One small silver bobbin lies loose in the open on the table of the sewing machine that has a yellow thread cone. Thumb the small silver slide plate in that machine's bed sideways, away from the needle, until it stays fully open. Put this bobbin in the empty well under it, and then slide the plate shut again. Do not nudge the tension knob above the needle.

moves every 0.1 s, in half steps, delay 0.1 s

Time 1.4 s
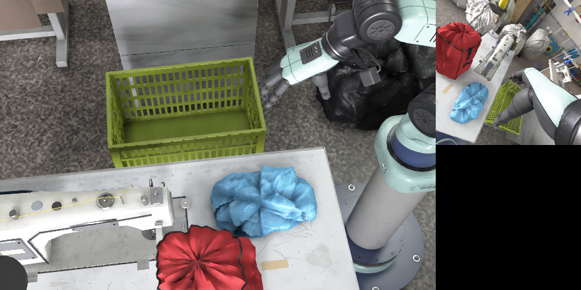C561 R534723402500600500401500489096t515488623i521606624m504606625r487607622l472604602e655692406

hold
Rm500498500
Ri498500500m500481499r500489501l500498501
Ri496500500m500456485r500458494l502476507
Ri495500500m502445462r502437467l506446496
Rm502459456r503449447l507439468
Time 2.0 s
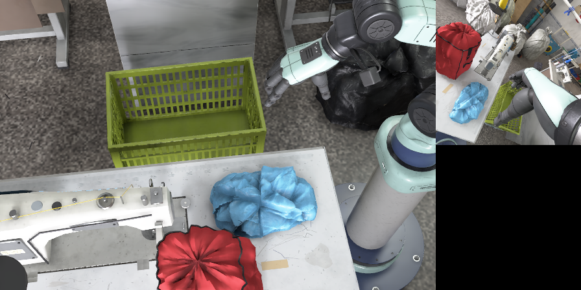C561 R534723402500600500401500489086t515488623i518605624m504573618r487577620l473589608e655692406

Ri498500500m502482469r502476456l505461455
Rl501489465
Rm500499494r500500496l500501484
Rt500501500i500499500m500500495r500501496
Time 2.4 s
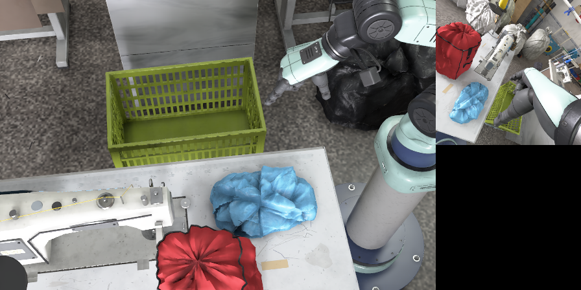C561 R534723402500600500401500489072t515488623i516605624m506544579r490539570l478539564e655692406

R486516505494502499500t500511501i500489501r500501496l501500497
R466542514484506499500t500514501i500488501
R442572522474512499500t500515501i500485501
R427592528467516499500t500513500i500486500
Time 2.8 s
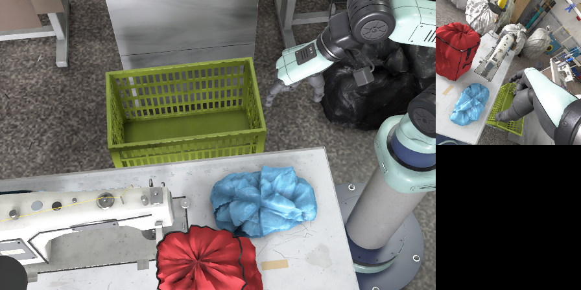C561 R532727403501600496400500491054t515499624i516594625m506544574r490540566l479539560e654691407

R419602528464520498500t500513500i500487500
R417606528466522500500t500513500i500488500
R414610524468524500500t500502500i500499500
R413610523470526502500t500507499i500492499m500500499r500500499l500500499
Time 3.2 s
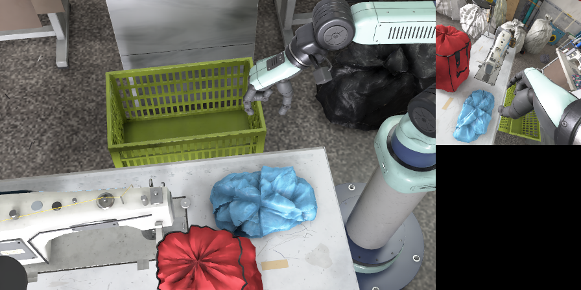C561 R519743406500597477400501501031t515515624i516578625m506544574r490540566l479539560e643687418

R414612517472528503500t500502500i500496500m501500500r500501500
R416610513475528503500t500503500m500500501
R416612506480528502500i500501500m500500501
R418614502484530502500t501511498i501490498m500500499r500500498l500500499
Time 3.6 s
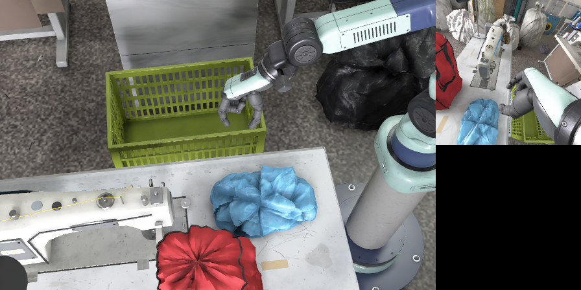C561 R505760409495593463401502516026t515517624i516574625m506544574r490541566l479539559e628686439

R422620497488530501500t500501500i499500500m500500499r500499500l500500501
R424622493491532501500t500508499i500492499m500500498r500500499l500500499
R429620490497532502500t499497501i499504501m500500501r500500501l500500501e392524466
R432616487500534503500
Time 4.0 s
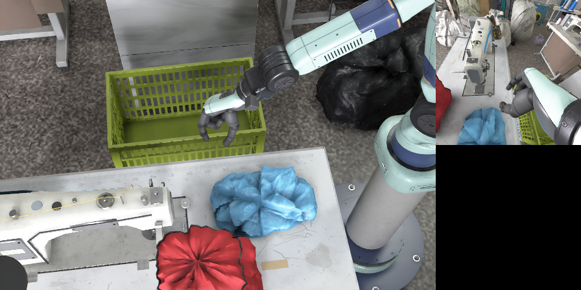C561 R492778409489590458405503532018t515523624i516569625m506544573r490540565l478539559e610689448

R440610484502534503500
R446604482503534505500i500502500
R452596480505532504500
R455592478506532505500l501500500
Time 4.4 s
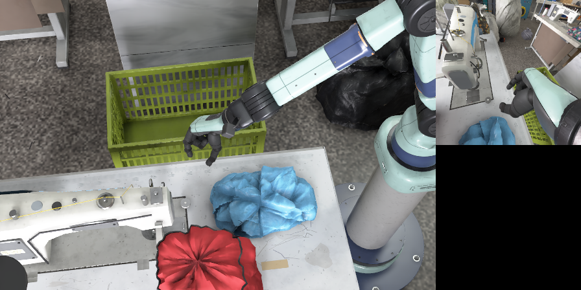C561 R482797407481590461413503549023t515520624i515573625m506544574r490540566l478539560e594694436

R457588477507534507500
R460588475509534509500e457566322
R461584473511536509500e464580322
R463580472513534511500e470588337
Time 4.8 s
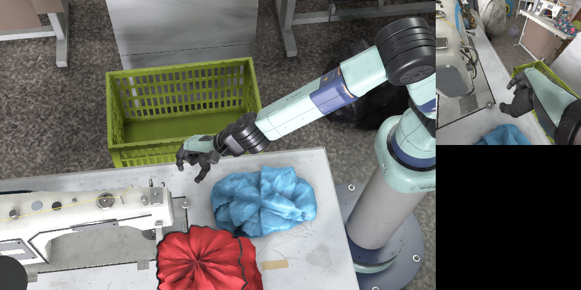C561 R476812403473591468423499564023t515520624i515573625m506544574r490540566l479539560e585701412

R470570475513530511500
R475556479510524510500
R483534487506516505500
hold
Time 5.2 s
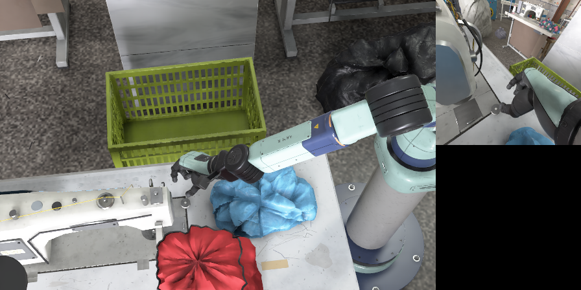C561 R471823400464591478434492575023t515520624i515573625m506544574r490540566l479539560e580714390

R496506498501504502500
hold
hold
R500500500
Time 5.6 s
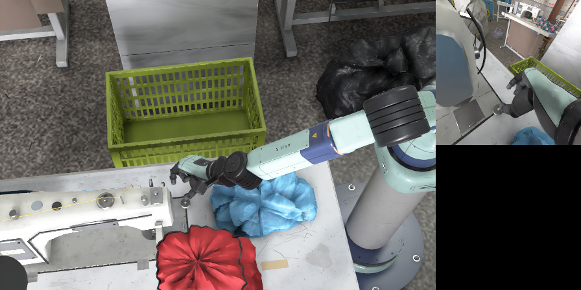C561 R470824400463591480436491576023t515520624i515573625m506544574r490540566l479539560e579717386

R498502487498502501500
R496506466495504503500
R491510440493506507500
R487512420491508511500
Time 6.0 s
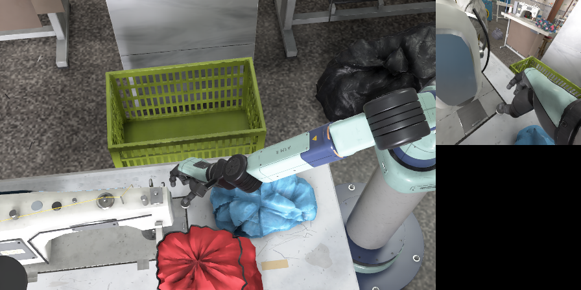C561 R469825397461590479437491577023t515520624i515573625m506544574r490540566l479539560e579718385

R484514418491508511500
R480518431
R482524451496504505500
R487528472
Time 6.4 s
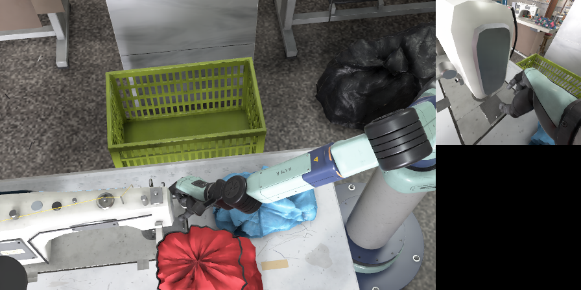C561 R466827385456587477441491580023t515520624i515573625m506544574r490540566l479539560e580724378

R493526487
R497524495
R499516498500498500500
R502510499500492497500
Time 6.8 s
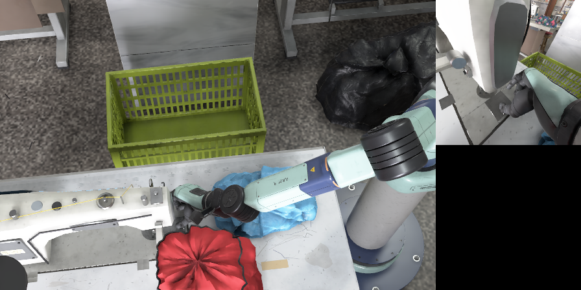C561 R465831382455586477441491580023t515520624i515573625m506544574r490540566l479539560e579728375

R504506499502486496500
R507506500504480495500
R510504500505476494500
R512504499505474494500t497498500
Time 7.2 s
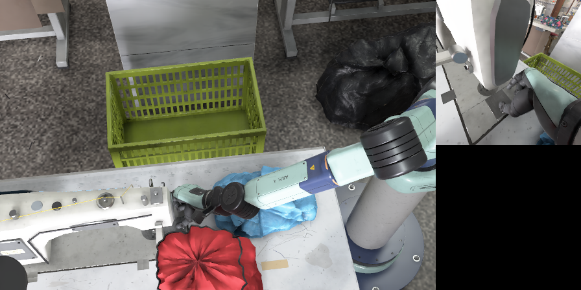C561 R466831382459587474435491576021t517522624i515573625m506544574r490540566l479539560e579728375

R512504499505472494500t496497500
R512504499508472494500
R512504499508472494500t496496500
R513504498508470494500t495496500
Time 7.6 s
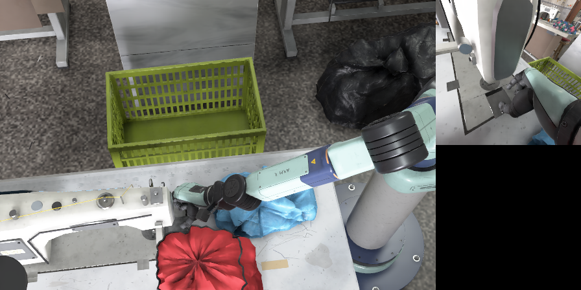C561 R468831382465589472425491565022t517522624i515573625m506544574r490540566l479539560e579726377

R513504498508470494500t495496501
R513504498508470494500
R513504498509472496500t495497501
R513506498508472497500
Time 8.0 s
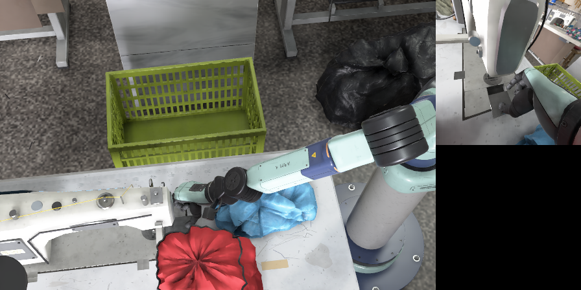C561 R470831381473591470415492552023t516520625i515573625m506544574r490540566l479539560e579723379

R515506497508472497500t495498500e508508484
R514506495509470496500e507510483
R514506495509470496500e506510484
R514506495510470497500e506510484
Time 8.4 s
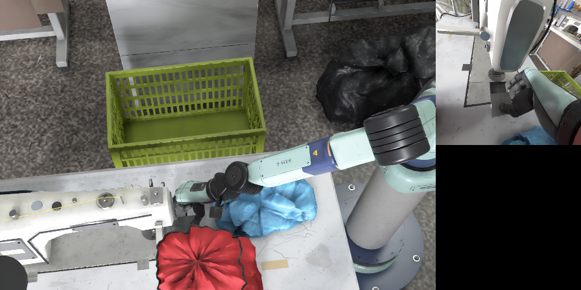C561 R472831381479593470408492538024t516520625i515573625m506544574r490540566l479539560e580723379

R515506497510472497500e506510484
R515506497509472499500e504510485
R515506497509472499500t495499499e503510488
R515506497509472499500e502508489
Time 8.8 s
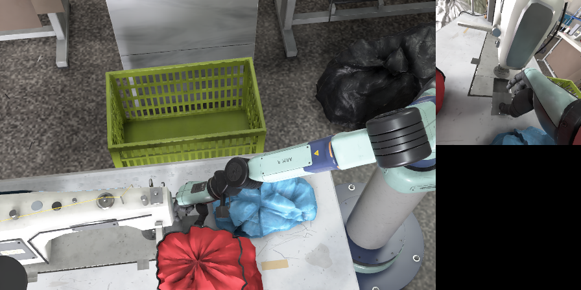C561 R475831380485595472403492523024t515520625i515573625m506544574r490540566l479539560e581723378

R513506498509474499500
R512506499507478500500t495498500
R509506499506484501500
hold
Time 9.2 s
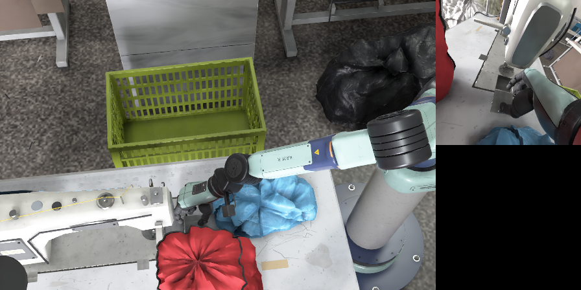C561 R477831379489596474401492510022t514522624i515573625m506544574r490540566l479539560e581723377

Rt496496501
Rt497495501
hold
Rt497494501
R501504502
R501494502t498493501
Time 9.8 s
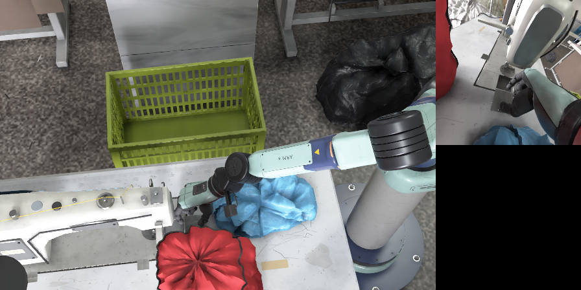C561 R477831379490596474401491507021t514523624i515573625m506544574r490540566l479539560e581724377

R502480503
R507464513498506501500t499494500
R507448524494514502500
R505446541487524502500t502502499e523460528
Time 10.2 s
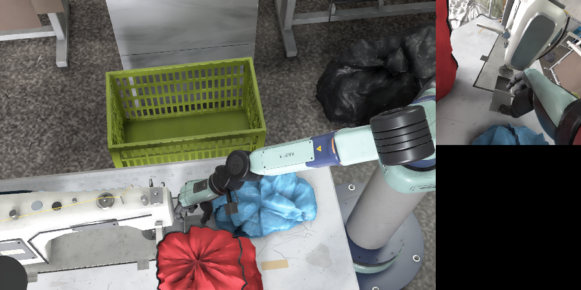C561 R478828380489596474401491508027t512516625i515573625m506544574r490540566l479539560e582721379

R495452555483530500500t503504499e513464532
R485468562480534497500
R474484560481534494500t501502500
R475502545483530493500
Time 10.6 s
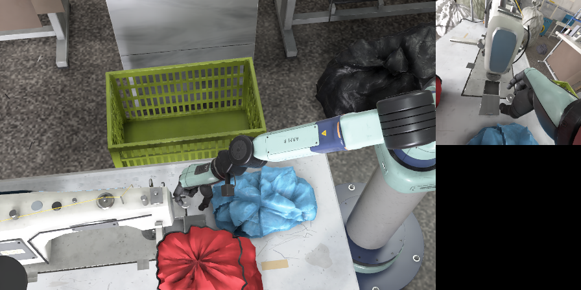C561 R477821388485593468403493525024t515519624i515573625m506544574r490540566l479539560e584716383

R479514532485526493500
R490526520488520494500
R494532512
R496526505496506498500
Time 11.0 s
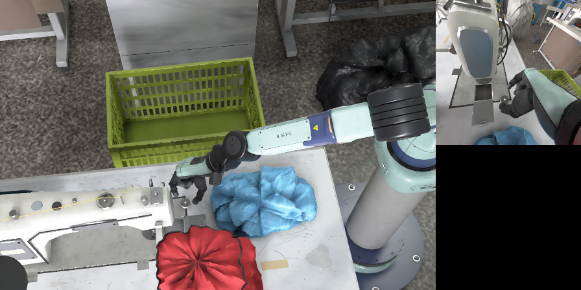C561 R473823393483591462408499538023t515520624i515573625m506544574r490540566l479539560e580716387

R498516501497504500500
R500506500
hold
hold
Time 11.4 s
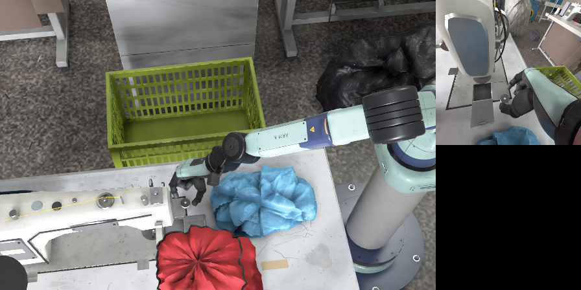C561 R473826393483591461409500541023t515520624i515573625m506544574r490540566l479539560e578717387

hold
R500512500
R500522500
R499530498
R499528498
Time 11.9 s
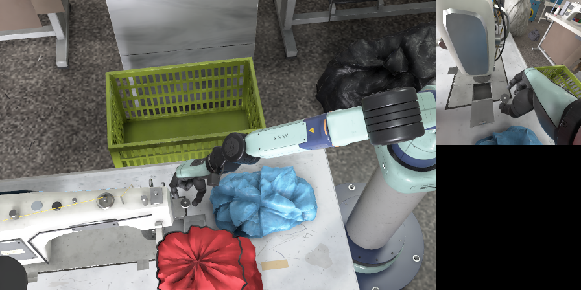C561 R473827393483591461409500541023t515520624i515573625m506544574r490540566l479539560e578718387

R500526500
R500520500
hold
hold
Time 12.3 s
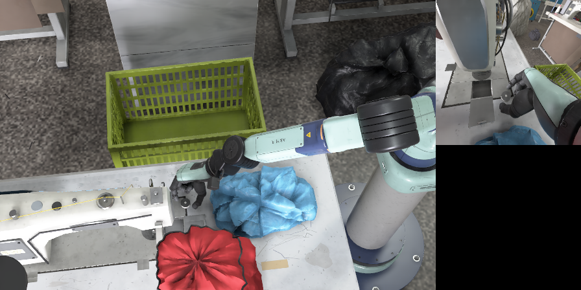C561 R473831393483591461409500541023t515520624i515573625m506544574r490540566l479539560e576722384

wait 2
Rt500504500i500496500
hold
Rt500504500i500496500
Rt500504500i500496500
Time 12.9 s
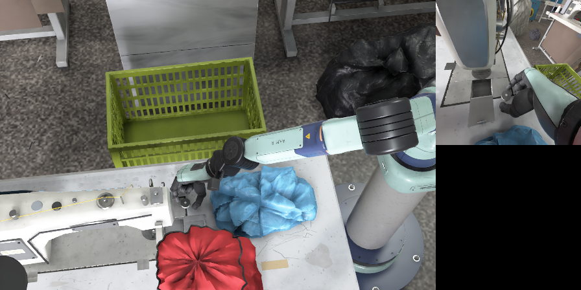C561 R473832393483591461409500541020t515522624i515571625m506544574r490540566l479539560e576722384

Ri500496500
Rt500504500i500496500
Rt500504500i500496500
Rt500504500i500496500
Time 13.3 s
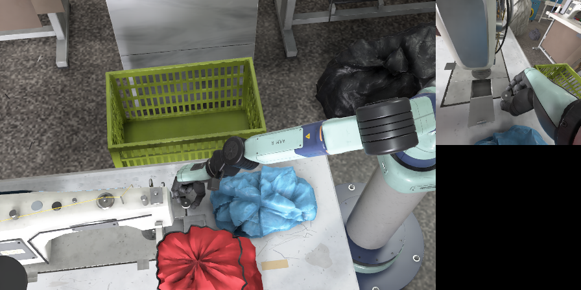C561 R473832393483591461409500541014t516526624i516566625m506544574r490540566l479539560e576722384

Rt500501500i500499500
Rt500505499i501495499m500500498r500500499l500500499
Rt500509497i501491497m500500497r500500497l500500497
Rt500510497i501490497m500500497l501500497
R500496500t500511497i501490497m500500497r500500497e502500496
R500486500m500500497r500500497l501501497e507492503
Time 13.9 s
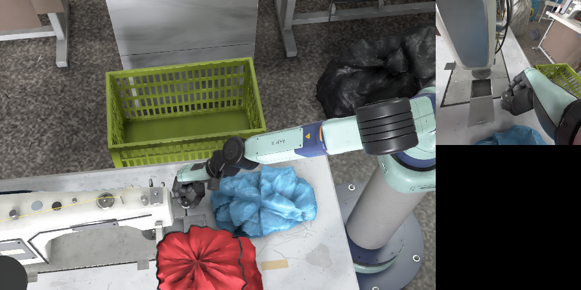C561 R473832393483591461409500541011t516528624i516564625m506544572r490540564l479539557e576722384

R500476500m500500497
R500468500m500500497r500500497l500500498
R500470500m500500497r500500497l500500498
hold
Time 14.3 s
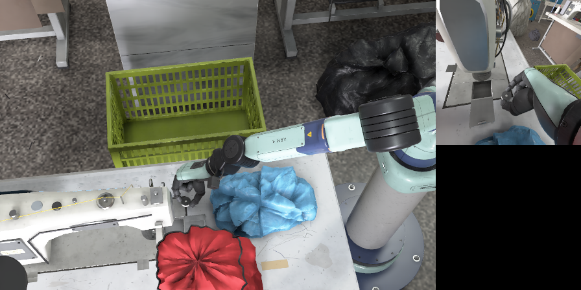C561 R473829393483591461409500541011t515528624i516564625m507544568r490540561l479540555e577720385

R500490500m500500497r500501497l500501498
hold
hold
Rt501510498m500501498r500501499l500501499
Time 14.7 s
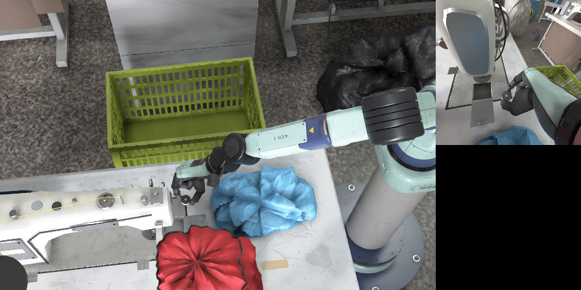C561 R473826393483591461409500541011t515528624i515564625m507544565r490541557l479540552e578718387

R499498498
R498492494497504502500
R497488485492510503500r499501499
R493494473486518505500
R487504460482526506500
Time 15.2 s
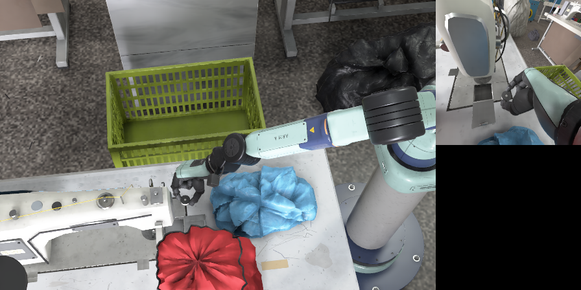C561 R473826393482590461409500542011t515528624i515564625m507545563r490542557l478541551e578718387

R481512452479532505500
R477514450479532505500
R478522452482528503500
R479530453487520502500
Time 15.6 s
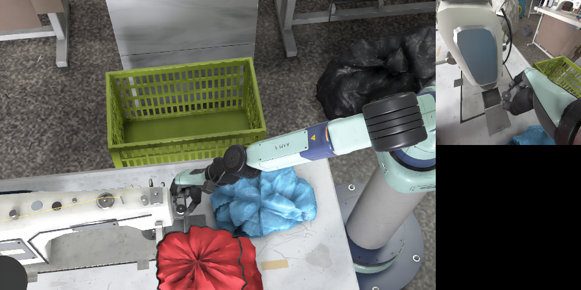C561 R470826386472585455417503556011t515528624i515564625m507545563r490542556l478541551e579720384

R483534463
R487534472
R492530481
R493524487
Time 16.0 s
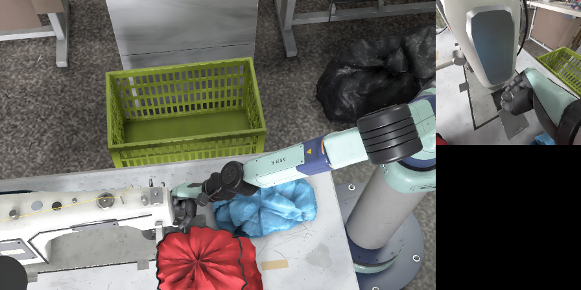C561 R467831379468582453422505562011t515528624i515564625m507545563r490542556l478541551e577725380

R497520492
R497514495
R498510497
hold
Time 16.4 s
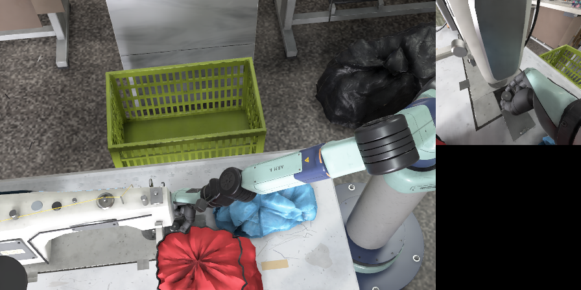C561 R466834377468582453422505562011t515528624i515564625m507545563r490542556l478541551e576728377

hold
R500500500
hold
hold
Rt501505499i500495499
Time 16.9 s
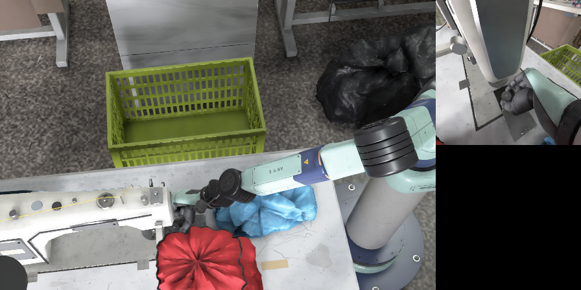C561 R466835377468582453422505562011t515528624i515564625m507545563r490542556l478541551e576729377

Rt500501500i500499500
Rt500498500i500502500
Rt500496500i501504500
Ri500504500
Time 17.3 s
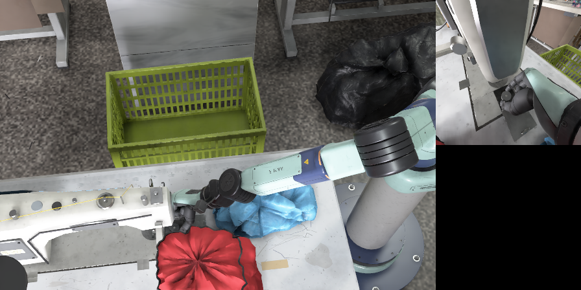C561 R466835377468582453422505562014t515526624i515565625m507545563r490542556l478541551e576729377

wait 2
Rt499498500
R501496502i500502500
R502488503t499497500
R507478510i500502500
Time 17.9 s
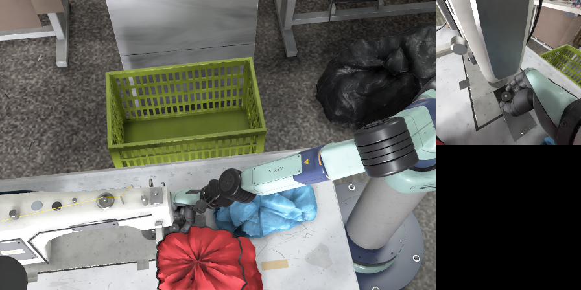C561 R466835377468582453422505562017t516525624i516568625m507545563r490542556l478541551e576729377

R515468514503496500500m500500501r500500501
R524466517510488500500t500501500m500499505r500498503l501498502
R530470515518476502500t500501500m500500506r500498506l501498506
R535480512524466503500m500500506r500499504
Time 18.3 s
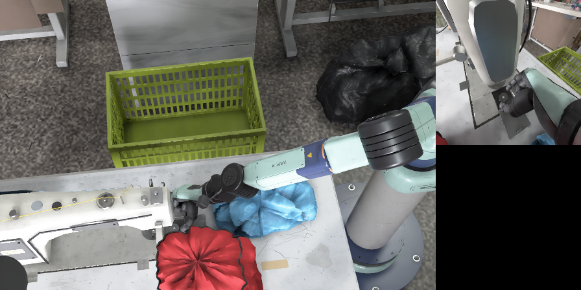C561 R468831379468582453421504561020t515522624i516570625m507545564r490542557l478541552e578725379

R536486506530462503500m500500506l500499503
R536492499530460503500r500500502l500500502e540516452
R533492494530458503500m499499503l500500502e533516457
R526494491528458502500r500500502e522512472
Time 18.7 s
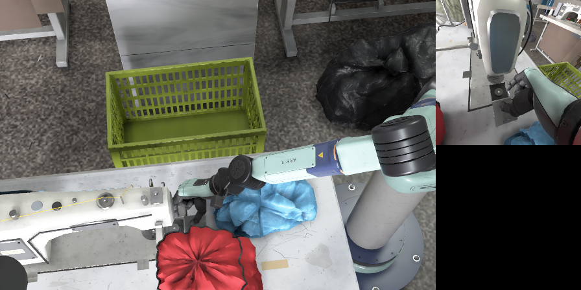C561 R474828381475588460411495545019t515523624i516570625m507544572r490540562l478539557e584725374

R515496490526458499500m500500501r500500502l500500502e509504491
R506498491522460497500i499501500m500500501r500500502
R498500494519466496500r500500502
R498502497515472497500
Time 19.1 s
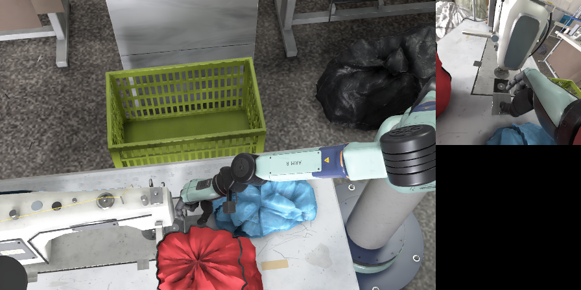C561 R477828379483594469403490522019t515523624i516570625m506544574r490540565l478539559e586726371

R498508497512480496500l501500500
R499510498508486497500
hold
hold
